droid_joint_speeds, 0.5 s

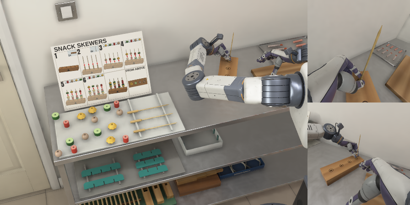R joints 69 23 -83 117 -149 63 -89, 468 117 153, -1 48 -88, 95 28 14, 96, tips 15 -12 123, 21 106 124, 4 106 125, -13 107 122, -28 104 102. L joints 51 46 -54 66 112 -47 -3, 665 244 74, -11 -71 -70, -99 16 -1, 0, tips 15 -35 125, 16 -56 125, 6 -45 62, -10 -43 56, -22 -42 51. Torso joints 732. Base. Camera -885 645 1261, 72 -1 -69, -2 -100 -1

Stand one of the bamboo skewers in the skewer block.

[0.00, 0.00, 0.00, 0.00, 0.00, 0.00, 0.00, 0.00, 0.000, 0.000, 0.000, 0.000, 0.000, 0.000, 0.000, 0.000, 0.000, 0.000, 0.000, 0.000, 0.000, 0.000, 0.000, -0.02, -0.02, 0.01, -0.04, 0.01, 0.00, -0.05, 1.00, 0.000, 0.000, 0.000, 0.000, 0.000, 0.000, 0.000, 0.000, 0.000, 0.000, 0.000, 0.000, 0.000, 0.000, 0.000, 0.000, 0.000, 0.000, 0.000]
